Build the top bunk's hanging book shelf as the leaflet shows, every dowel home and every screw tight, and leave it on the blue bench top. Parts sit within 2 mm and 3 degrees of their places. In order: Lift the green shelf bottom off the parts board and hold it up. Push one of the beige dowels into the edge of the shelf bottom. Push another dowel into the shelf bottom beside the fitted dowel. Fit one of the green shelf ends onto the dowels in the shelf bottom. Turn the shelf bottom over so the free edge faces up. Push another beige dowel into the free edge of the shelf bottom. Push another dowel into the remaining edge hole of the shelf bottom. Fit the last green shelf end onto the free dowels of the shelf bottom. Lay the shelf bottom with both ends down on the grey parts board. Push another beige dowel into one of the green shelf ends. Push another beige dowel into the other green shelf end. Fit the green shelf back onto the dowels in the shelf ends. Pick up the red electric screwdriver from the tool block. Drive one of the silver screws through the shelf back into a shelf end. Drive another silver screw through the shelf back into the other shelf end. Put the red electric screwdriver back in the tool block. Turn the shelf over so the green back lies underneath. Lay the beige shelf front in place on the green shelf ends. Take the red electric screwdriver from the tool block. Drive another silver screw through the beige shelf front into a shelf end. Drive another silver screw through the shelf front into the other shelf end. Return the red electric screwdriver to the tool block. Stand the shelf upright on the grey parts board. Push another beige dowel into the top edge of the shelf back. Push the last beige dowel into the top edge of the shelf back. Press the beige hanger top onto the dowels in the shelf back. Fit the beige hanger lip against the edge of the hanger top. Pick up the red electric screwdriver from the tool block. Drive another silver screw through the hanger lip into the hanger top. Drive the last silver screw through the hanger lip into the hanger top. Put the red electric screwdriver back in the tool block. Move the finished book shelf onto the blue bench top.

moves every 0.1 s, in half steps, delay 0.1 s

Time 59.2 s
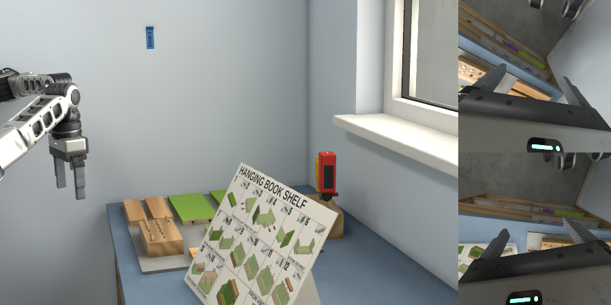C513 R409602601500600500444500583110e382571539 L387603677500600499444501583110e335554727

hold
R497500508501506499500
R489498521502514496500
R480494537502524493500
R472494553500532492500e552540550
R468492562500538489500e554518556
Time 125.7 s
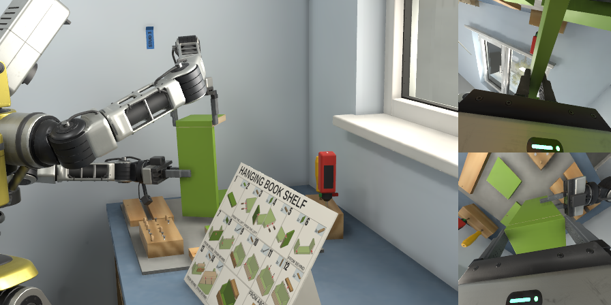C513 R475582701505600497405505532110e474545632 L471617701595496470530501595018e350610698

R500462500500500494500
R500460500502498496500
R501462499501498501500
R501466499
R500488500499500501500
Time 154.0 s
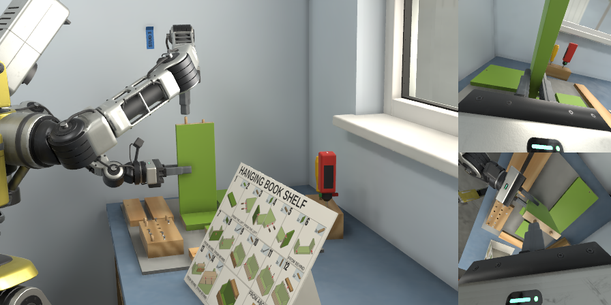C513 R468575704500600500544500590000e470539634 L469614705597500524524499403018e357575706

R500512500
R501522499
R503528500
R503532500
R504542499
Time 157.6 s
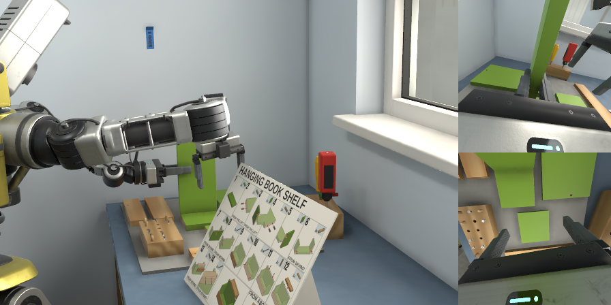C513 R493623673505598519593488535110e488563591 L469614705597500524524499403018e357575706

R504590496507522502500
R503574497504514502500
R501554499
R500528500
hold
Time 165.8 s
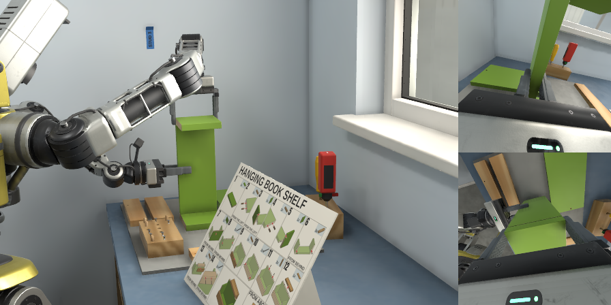C513 R474582704500600500597500523109e472542634 L469615704597500524524499403018e357576705

R503546500
R503538500
R501526501
R501518501
R500510503
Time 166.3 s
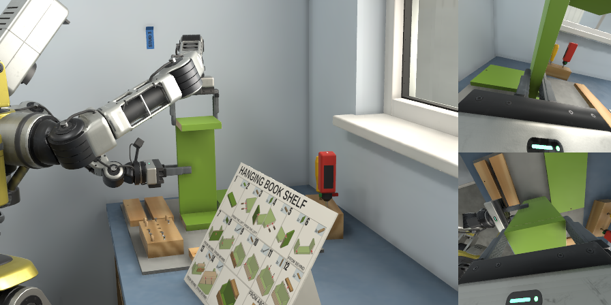C513 R474582704500600500597500523109e471542634 L469615704597500524524499403018e357576705

R499508501
R500508500
hold
hold
hold
hold
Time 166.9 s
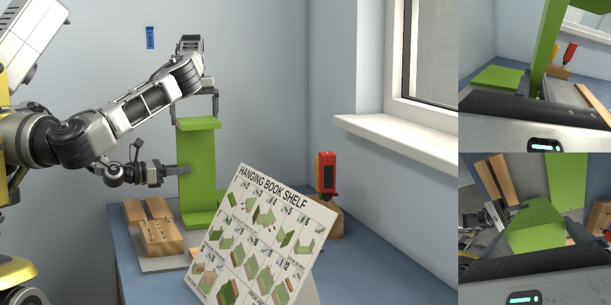C513 R474582705500600500597500523109e471542634 L469615705597500524524499403018e357575705

hold
R500504500500500500514
R500502500
R501500501
hold
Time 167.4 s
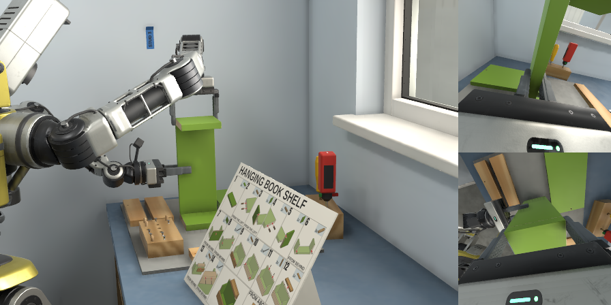C513 R474582705500600500597500523110e471542634 L469615705597500524524499403018e357575706

hold
R501500499
R500496500500500497500
R500492500500500494500
R501488501502500493500
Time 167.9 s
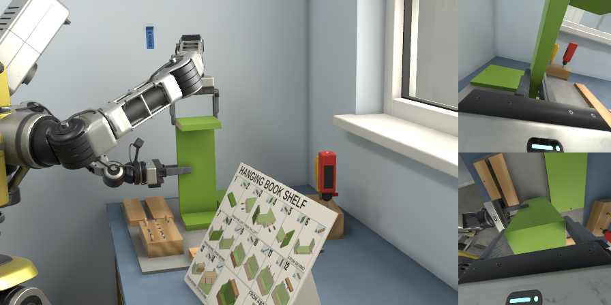C513 R474582705501600500597499523110e471542634 L469615705597500524524499403018e357575706

R501484501505500490500
R500482500505500490500
R503480500505500490500
R503480500502500496500
R503478500500500500500
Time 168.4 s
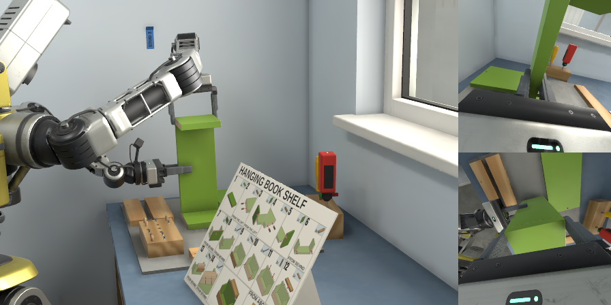C513 R474580705506600501597494523110e471541634 L470614705597498524524499403018e357576705

R501472501503500497500
R501468501505500493500
R501466501503500494500
R501466501503500500500
R501462501504500499500
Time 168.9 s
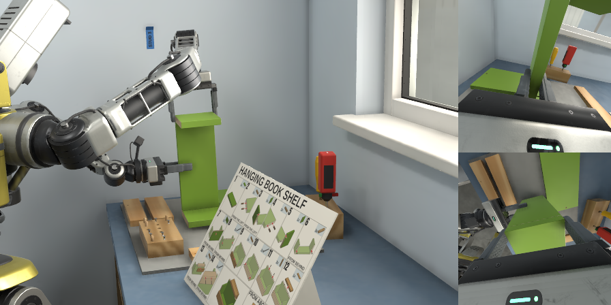C513 R474578705506600500597494523110e470540635 L470612705597497524524499403018e357575705

R503458500505502493500
R503456500503502497500
R501458501503500503500
hold
R500502500499500501500
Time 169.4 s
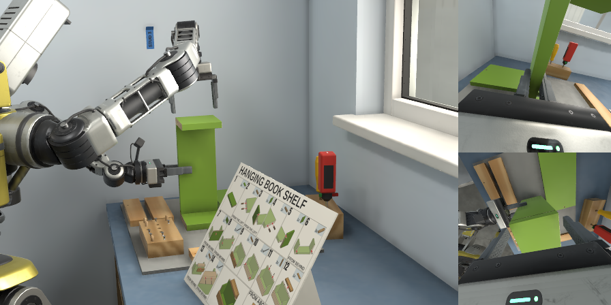C513 R474571705505600501597495523110e468537635 L469615705597500524524499403018e357575705

R501514501497502506500
R500520503498500510500
R500516503498500507500
hold
hold
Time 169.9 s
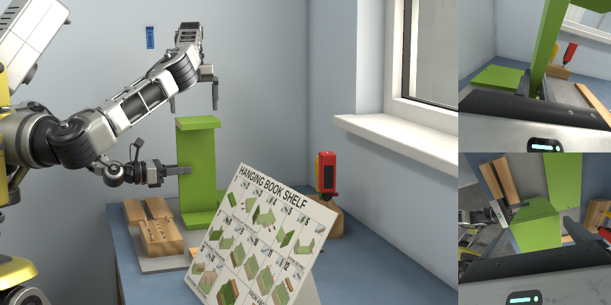C513 R474573705500600500597500522110e468539636 L469615705597501524524499403018e357575705

R500500500500500500460
R500500500500500500460
R500500500500500500460
R500500500500500500460
R500500500500500500460
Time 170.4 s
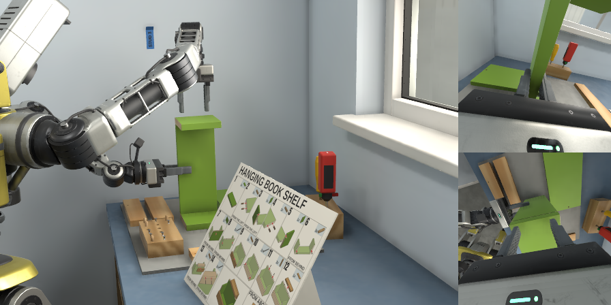C513 R474573705500600500597500523046e468539636 L469615705597500524524499403018e357575705

R500500500500500500469
hold
hold
hold
hold
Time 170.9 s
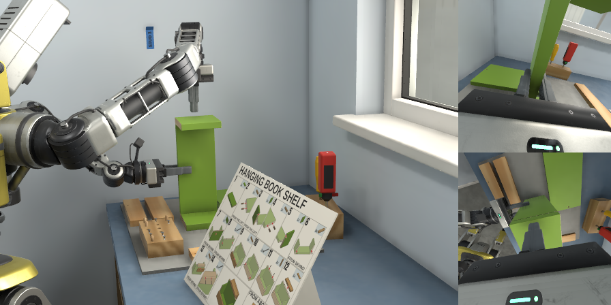C513 R474573705500600500597500523000e468539636 L469615705597501524524499403018e357575705

hold
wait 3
R501502501
R501514501
R500526500
R501532499
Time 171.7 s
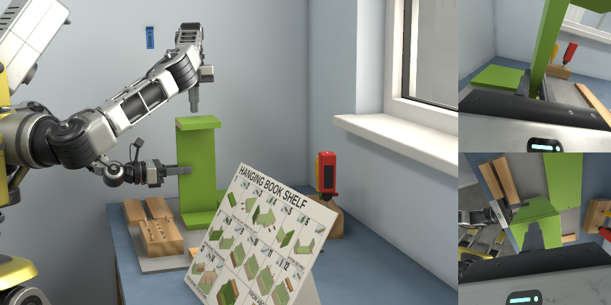C513 R474575705500600500597500523000e469540636 L469615705597501524524499403018e357575706

R501532499
R503540500e510510493
R504552502e510512493
R504552502
hold
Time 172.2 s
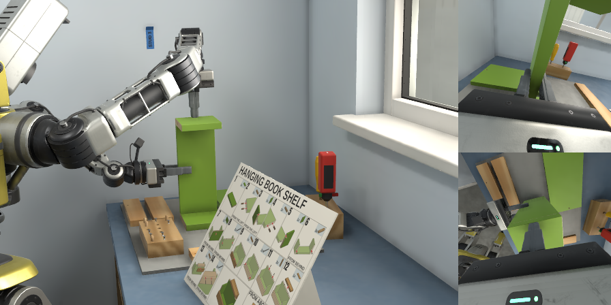C513 R474577705501600502597499522000e470540634 L469615705597501524524499403018e357575705

R503540503
R501530501
R500520503
R500512503
R500510503
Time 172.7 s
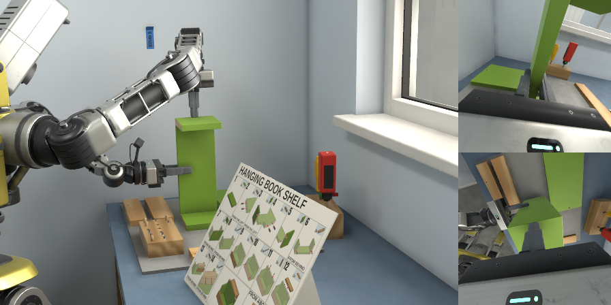C513 R474577705500600500597499522000e470540635 L469615705597501524524499403018e357575705

hold
hold
hold
R501482501
R506458495501502501500
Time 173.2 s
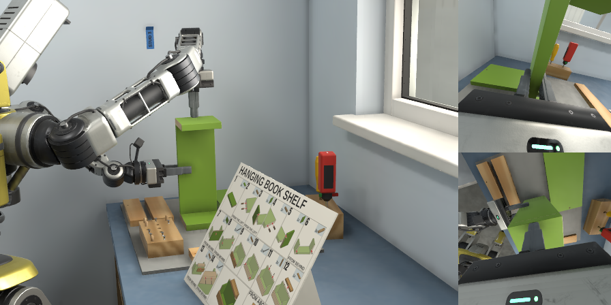C513 R474576705500600499597500522000e469539636 L469615705597501524524499403018e357575705

R524460467510512499500
R547482435517524498500
R563498418520530498500
R564506416521532499500
R564508416521532499500
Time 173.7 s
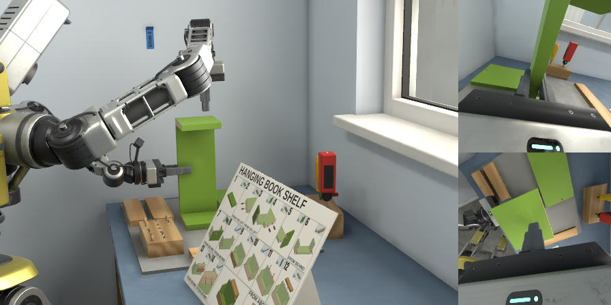C513 R486571689503599514600497501000e480541613 L469615705597501524524499403018e357575706

R564508413520532498500
R564506413521532497500
R566506415521532497500 L500498500
R566506415520532498500 L500476500
R563506418518530499500 L500452500494498500500
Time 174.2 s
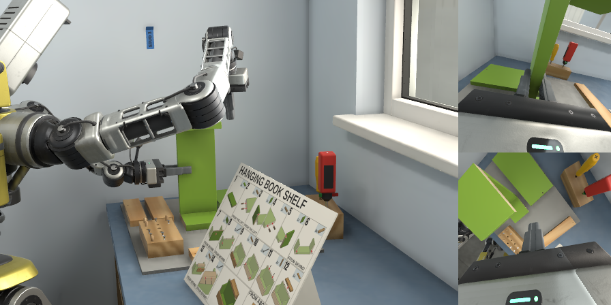C513 R504573665512594532596497471000e485555585 L469614704597502523523498403018e357574706

R551506431516526499500 L500442497484492501500
R536504451511518498500 L499458493470488503500
R519502474506510497500 L498480489457482507500
L498492489451478509500e512462486
R499500499500500500500 L498500483447478511500e516464482
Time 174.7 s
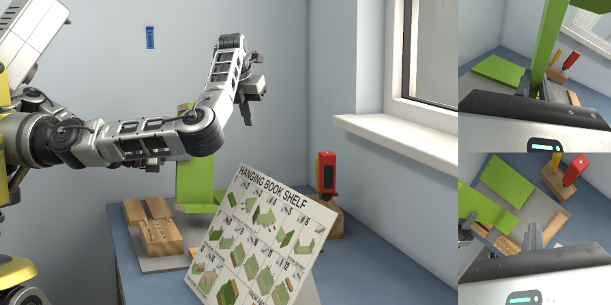C513 R512574654518591538590500457000e485563575 L469606702592519533538472412018e358562704

L498502483447476511500e513474485
L495504483446476512500
L494504481446476512500
L494502481447476511500
L497502479449478509500
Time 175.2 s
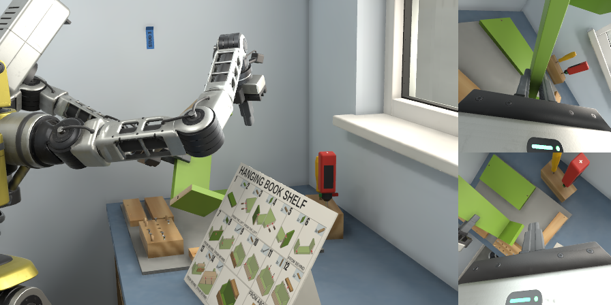C513 R512574654518591538590500457000e485563575 L467608698579550535561441447018e360555700

L495502477449478509500
L494502476447476511500
L494500473447476511500
L496500463450476511500
L495500439458476511500
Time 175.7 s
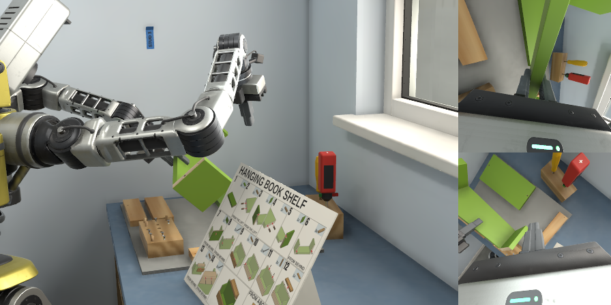C513 R512574654518591538590500457000e485563575 L466610690565574520576435495018e362557699

L495500418468476510500
L495498421477482508500e530492470
L495496439486488505500e522488474
L496498469
hold
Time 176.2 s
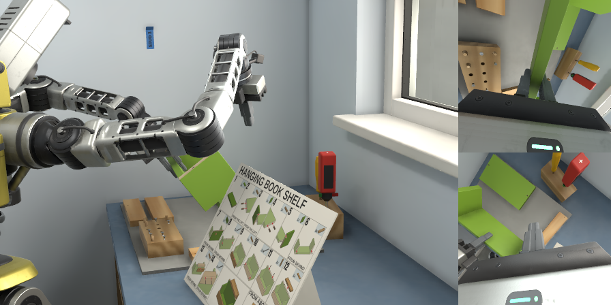C513 R512574654518591538590500457000e485563575 L465611673555582514580443520018e368556693

hold
hold
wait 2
L500494500499498499500
L503494500
hold
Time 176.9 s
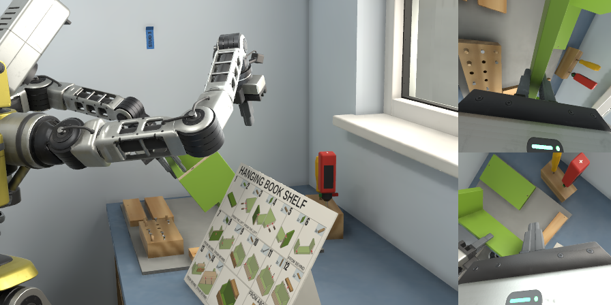C513 R512574654518591538590500457000e485563575 L465610673555582514580443520018e369556693

hold
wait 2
L499496501
B500500498
R500498497 L497496503 B500500497
R502498493 B500500496
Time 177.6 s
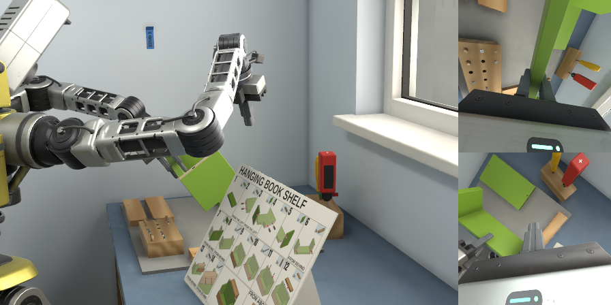C513 R512574653518591538590500457000e484563574 L465611673555582513580443520018e369556693

R502500493500502500500 L497494503 B500500496
R500500494 L497494506501498499500 B500500494
R500500494 L495494507 B500500493
R500498494 L494496508 B500500492
R500498494 L493496510500498497500 B500500492
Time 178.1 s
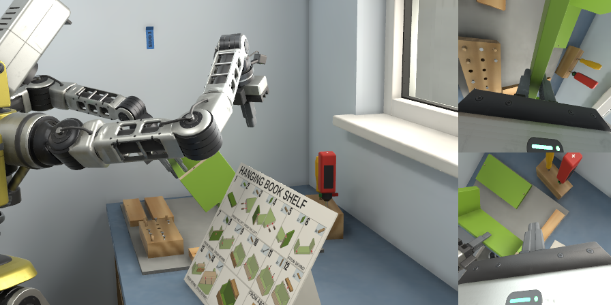C513 R514574648519591537589500454000e483564571 L466610672555582513580443519018e370556693

R502498496500502500500 L492496512500496497500 B500500490
R502500496 L492496512501496499500 B500500489
R500500494 L492496512501496499500 B500500488
R500500494 L491496514500496497500 B500500488
R499498496 L489496518500496497500 B500500487
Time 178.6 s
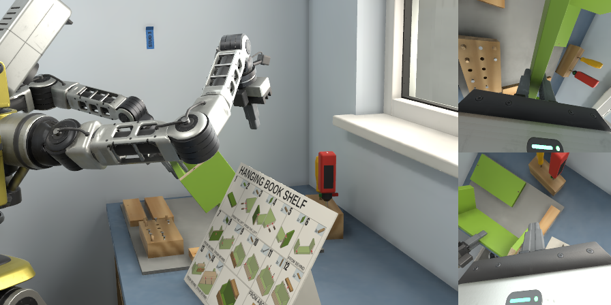C513 R516574640521591536586500450000e481565565 L466610671556582513580443518018e371555695

R499500496500502500500 L489496518501496499500 B500500485
R500500494 L489496518501494499500 B500500484
R502500493 L488496519500494497500 B500500484
L486496523500494497500 B500500483
R499500496 L485496525500494497500 B500500482
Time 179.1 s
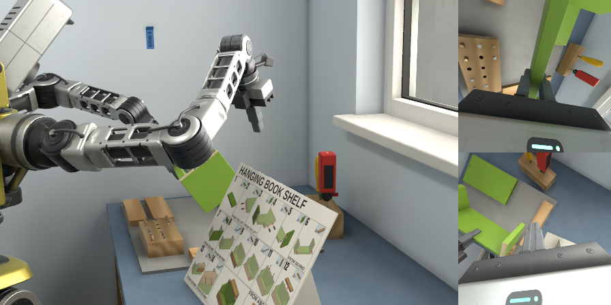C513 R517574630524591535583500444000e478565557 L467611670556582512580443518018e374555697

L486496523501494499500 B500500482
R499498496500502500500 L485494525500494500500 B500500481
R499498496 L483494526499492499500 B500500480
R499500496 L483496526500492497500e485490514 B500500479
R500500494 L485496528501492499500e482486513 B500500479
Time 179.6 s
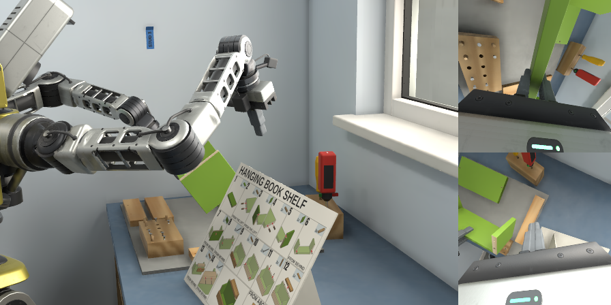C513 R518574617526591533578500437000e474566548 L467611669556582512580443517018e376554700

L483496529501492499500 B500500478
L482496533500492497500 B500500478
R499500499 L480496532500492497500 B500500477
R499500496 L482494533500492497500 B500500477
R499500496500502500500 L482496530501492499500 B500500476
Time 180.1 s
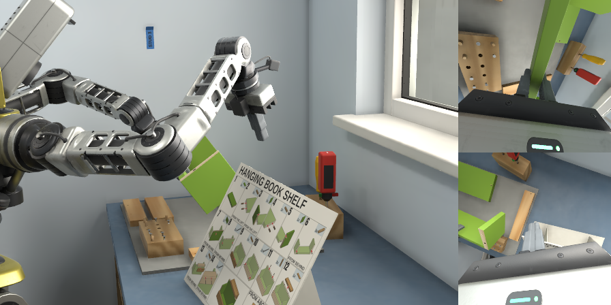C513 R518574603529591530572500431000e468566538 L468610668556582511580443516018e379552704

L480496535501490499500 B500500476
R499498499 L480496535501490499500 B500500476
L480494535500490497500 B500500476
R500500497 L480496535500492497500 B500500475
R500500497 L480496537500492497500e479492519 B500500475
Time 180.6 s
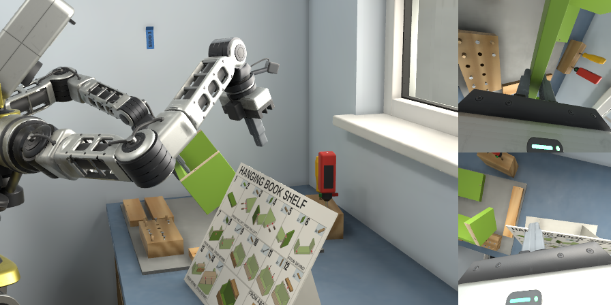C513 R517574589532591528566500425000e462566530 L468610668556582511580443516018e382551706

L479496536501490499500e480488516 B500500475
R499500499 L479494536501490499500e478488517 B500500475
L479496536501490499500 B500500474
L479496536499490499500 B500500474
L480496537500490497500 B500500475
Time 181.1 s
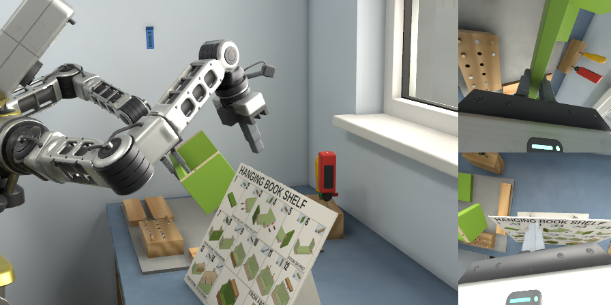C513 R514574572534591524557500418000e452567519 L468611667556582511581443516018e387549710

L479496539500490497500 B500500475
L477496537501490499500 B500500475
L479494536501490499500 B500500475
L480494537501490499500 B500500475
L480496537500492497500 B500500476
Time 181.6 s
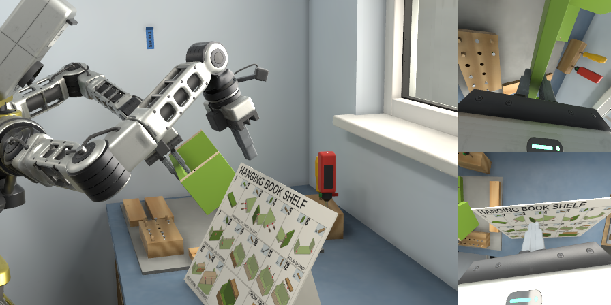C513 R510574558537591521549500413000e443567510 L468610667556582511581443516018e390549713

L479496536500492497500e477492519 B500500476
R500498503 L479496536501490499500e477492519 B500500476
L480496535501490499500e478494517 B500500476
L482496533500490497500e477496519 B500500477
R501500501 L482494536500490497500e477496519 B500500478
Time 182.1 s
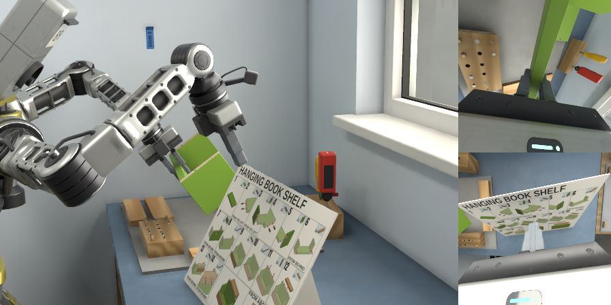C513 R504574545538591517541500409000e434566503 L468611667556582511581443516018e394548716

L480496535500492500500e478498520 B500500478
R500500503 L482496533500492500500e478498520 B500500478
R500500503500498500500 L480498532500492497500e478498517 B500500479
R500500503 L480496532500492497500 B500500480
L482494530500492497500 B500500481
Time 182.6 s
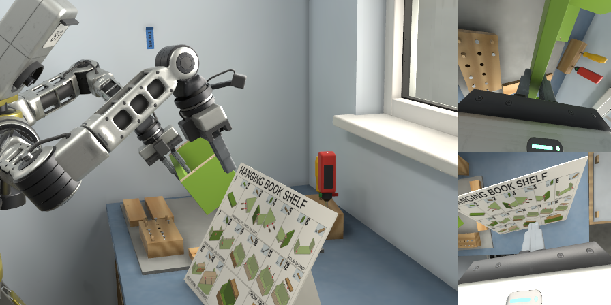C513 R499574534539591515535500406000e426566498 L468611668556582511581443516018e396548718

R500500503 L485494531501492499500 B500500481
L483496529501492499500 B500500482
R503500503 L485496528500492497500 B500500482
R501498504 L486496526500492497500 B500500483
R501498504 L485496525501494499500 B500500484
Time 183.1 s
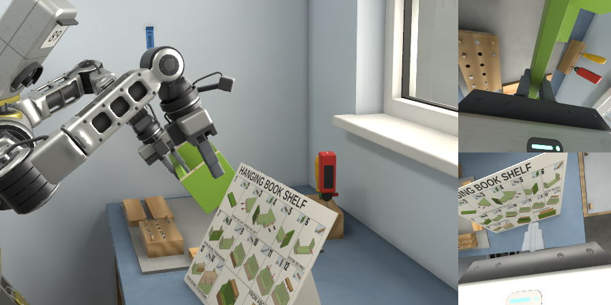C513 R494574525540591512528500404000e418566493 L468610668556582511581443516018e399548720

R501500504500498500500 L485496525501494499500 B500500486
L486496523500494497500 B500500486
R501500501 L488496522500494497500 B500500487
R501500501 L488496519501494499500 B500500488
R503500503 L488496519501494499500 B500500489
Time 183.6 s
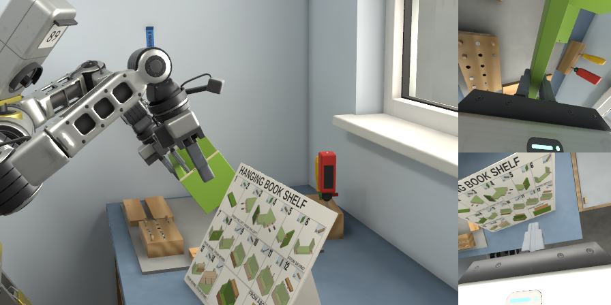C513 R490574519541591510524500403000e413565491 L467611669556582512581443517018e400549722

R503500503 L489496518500496497500e486494508 B500500489
R501500504500498500500 L491494517500496497500 B500500490
R501500504 L491494514500496497500 B500500492
R504500504 L491496514501496499500 B500500493
R504498504 L491496514501496499500 B500500494
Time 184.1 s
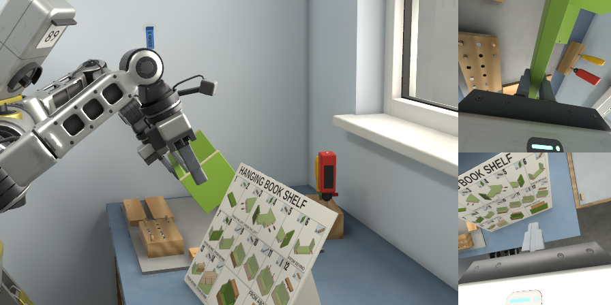C513 R488574516541591509522500402000e409564489 L467611669556582512580443517018e401548723

R501500504 L494496511 B500500495
R501500504500498500500 L495496510500498497500 B500500496
R503500503 L495496507 B500500497
R503500503 L494496505500498497500 B500500498
R503500503 L496496504
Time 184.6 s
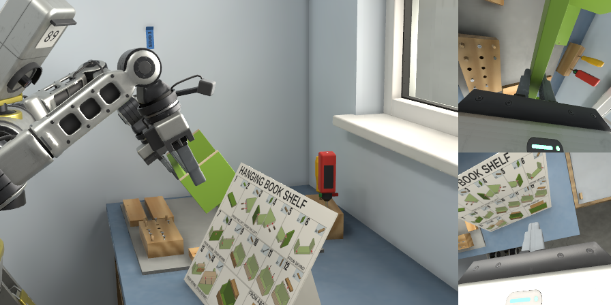C513 R487574515541591509521500402000e408564489 L467611670556582512580443518018e400549724

R501498504 L498496504
hold
R501500501500498500500 L499494501
hold
L499496501501498499500
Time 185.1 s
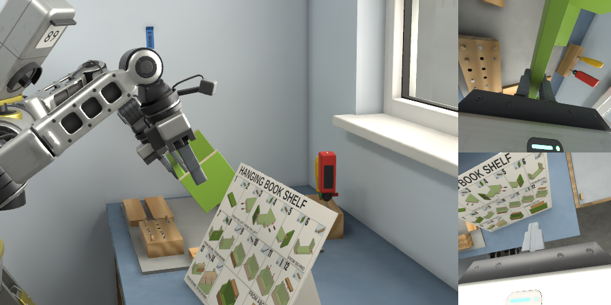C513 R488574516541591509522500402000e409563489 L466610671556582512580443518018e400549724

hold
hold
hold
L500502500498500507500
L500510500496500517500
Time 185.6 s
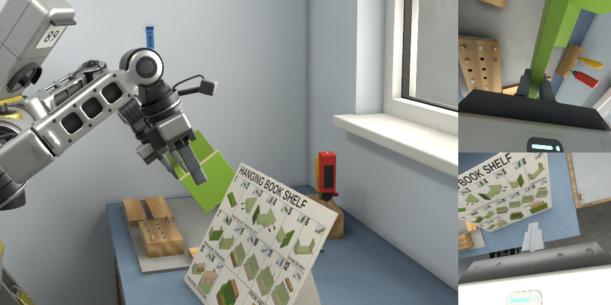C513 R488574516541591509522500402000e409563489 L466611671553584513582445519018e400549724

L503518500493500528500
L506522500491498538500
L507526502490498545500
L506526500490500545500
L506524500491500538500
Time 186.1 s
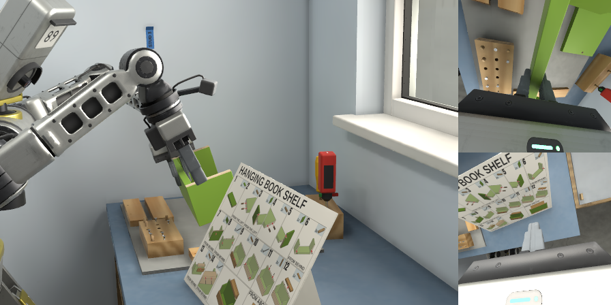C513 R488574516541591509522500402000e409563489 L467619671517598504596482522018e408552719

L503524500493498531500
L500534500495498518500e525522483
L500538500498500507500e515514489
L500524500
L500504500
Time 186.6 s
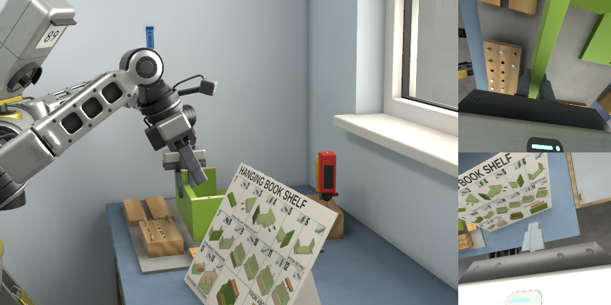C513 R488574516541591509522500402000e409563489 L468628671500600500597499523018e413557715

L500496500
hold
L500496500500500500500
hold
hold
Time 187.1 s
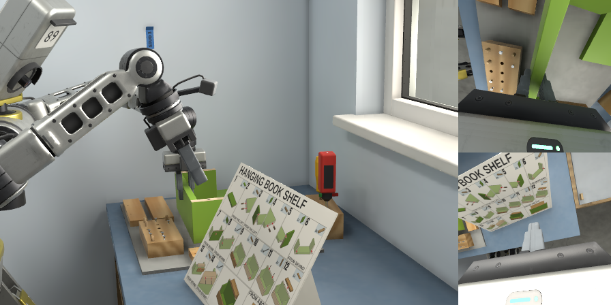C513 R488574516541591509522500402000e409563489 L468628671500600500597500523018e413557715

L501506507500498500500
L501514513
L500520511500498500500
L500516506
L499512501
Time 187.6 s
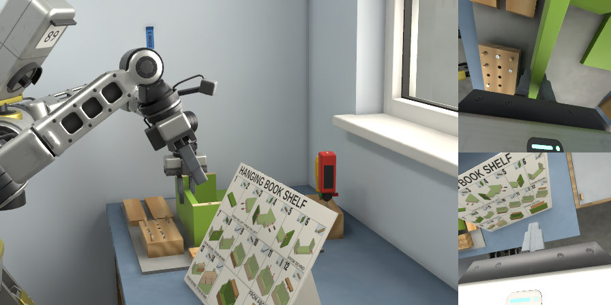C513 R488574516541591509522500402000e409563489 L468632673499600500597501524018e413560716

L500508500
hold
L500500500500500500518
hold
hold
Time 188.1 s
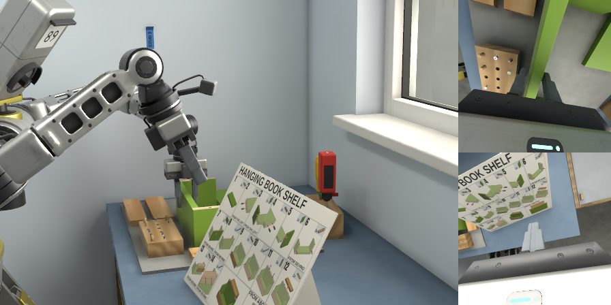C513 R488574516541591509522500402000e409563489 L468633673500600500597501524036e413560716

hold
hold
hold
L500496500
L500476500
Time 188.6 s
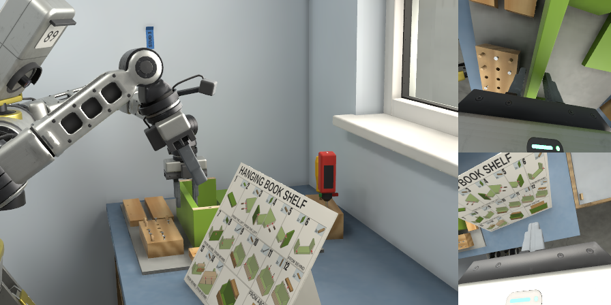C513 R488574516541591509522500402000e409563489 L468633674499600500597501524036e413560716

L500452500
L499436499500498500500e492466500
L494434497500492500486
L481462491500478500500
L467496484500464500500
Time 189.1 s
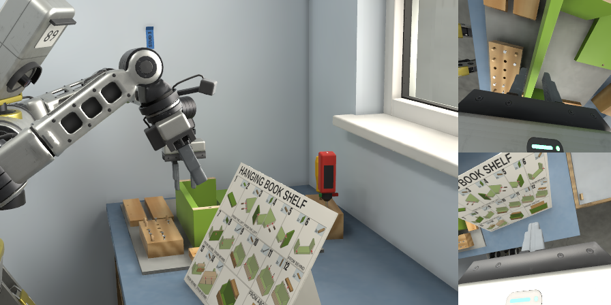C513 R488574516541591509522500402000e409563489 L466620673500600500595500531022e411554717

L456518478499450501500
L449526474499442501500e490494507
L446528474500440500500
L446526474500438500500
L447526472499438501500
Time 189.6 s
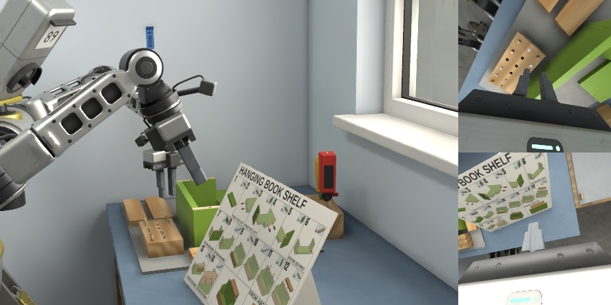C513 R488574516541591509522500402000e409563489 L453626666500600500567500574022e408552719

L447526472499440501500
L454522477500448500500e500494497
L464520482500460500500
L478524488499474501500
L488530492499486501500
